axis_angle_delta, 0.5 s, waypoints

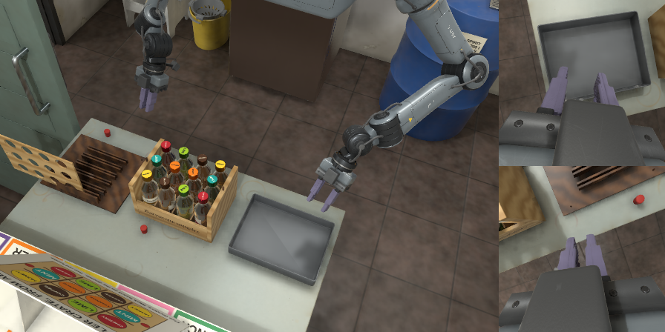R 289 -371 1035, 39 -8 -92, -21 -98 0, 15. L 410 246 1035, 55 -20 -81, -35 -94 0, 39. Base. Camera 1162 268 2134, -57 -18 -80, -38 92 6

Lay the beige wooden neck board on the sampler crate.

right position: 5.8 -4.3 0.7; rotation: 0.03 0.03 -1.00 15.6; gripper: 2.7
left position: 0.0 0.0 0.0
base: 0.0 0.0 0.0
